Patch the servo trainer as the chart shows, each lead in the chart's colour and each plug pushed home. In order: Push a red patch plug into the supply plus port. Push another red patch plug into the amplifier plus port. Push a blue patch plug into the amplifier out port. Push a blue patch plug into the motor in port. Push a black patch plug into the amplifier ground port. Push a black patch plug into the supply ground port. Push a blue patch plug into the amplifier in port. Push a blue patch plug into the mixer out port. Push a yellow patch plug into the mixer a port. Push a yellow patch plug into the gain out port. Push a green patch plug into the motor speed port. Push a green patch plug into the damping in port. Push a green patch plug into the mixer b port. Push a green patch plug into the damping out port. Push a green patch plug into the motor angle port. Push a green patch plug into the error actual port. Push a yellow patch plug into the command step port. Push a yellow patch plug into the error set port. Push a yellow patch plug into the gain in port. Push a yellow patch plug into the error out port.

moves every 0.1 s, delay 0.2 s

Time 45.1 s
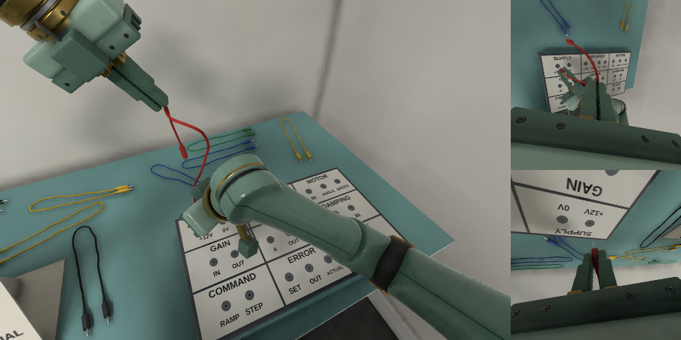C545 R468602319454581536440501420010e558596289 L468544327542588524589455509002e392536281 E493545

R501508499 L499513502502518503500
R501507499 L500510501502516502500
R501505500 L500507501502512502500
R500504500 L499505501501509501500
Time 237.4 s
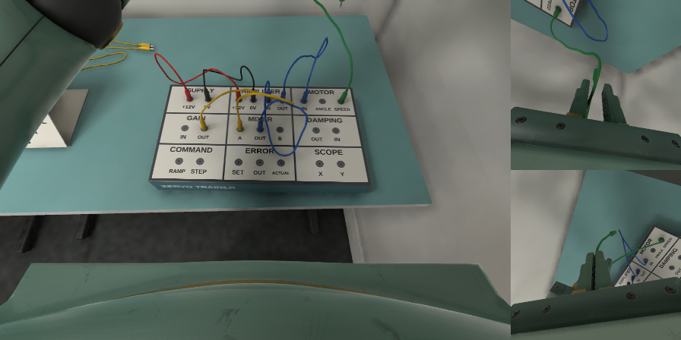C566 R539540372509587549560534428002e584522306 L533554374558580515471503596021e457532310 E500566

hold
hold
hold
L505507502501498497519
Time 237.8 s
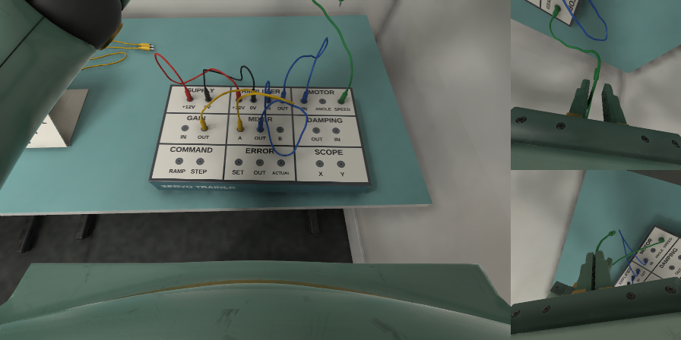C566 R539540372509587549560534428002e585522306 L533554374558580515470503595021e456532310 E500566

L511516504503496494500
L517524506504495492500
L520525507504494491500
L521522507503495492500
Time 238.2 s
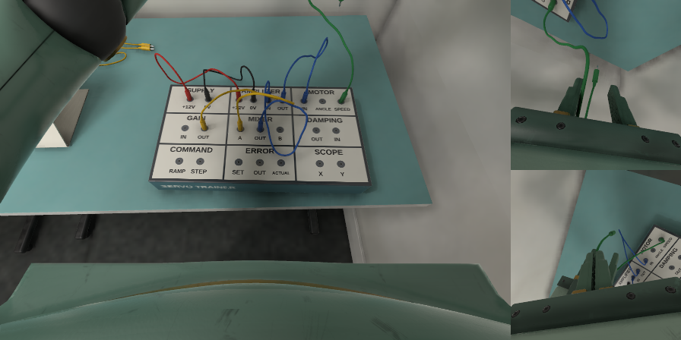C566 R539540372509587549560534428002e585522306 L537560376563575521466502594040e456538310 E500566

L520515507503496494500
L516508506
L512504505
L507501503
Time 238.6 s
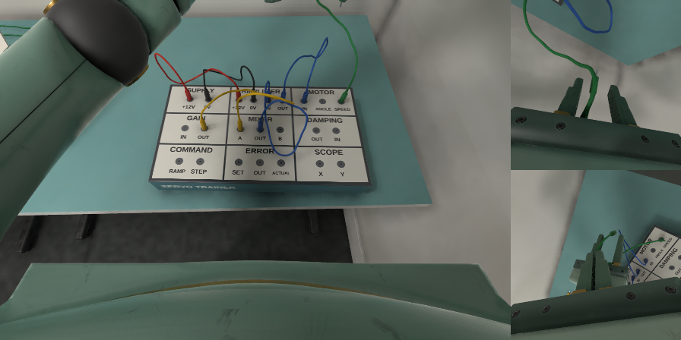C566 R539540372509587549560534428002e584522306 L545567379568569527461502592040e461543308 E500566

hold
hold
hold
L500499499500499500500
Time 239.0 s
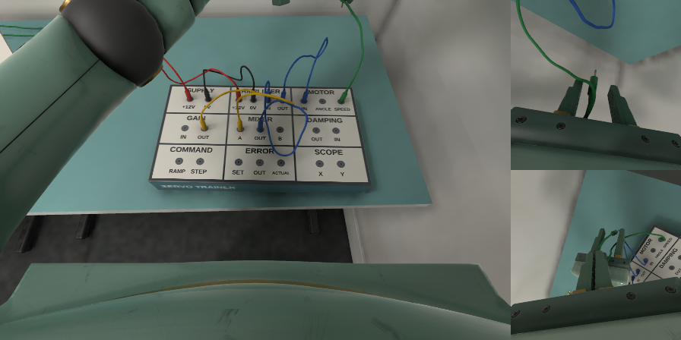C566 R539540372509587549560534428002e585522306 L547568380568569527461502592040e464542307 E500566

hold
L500499500500500500460
hold
L500499499
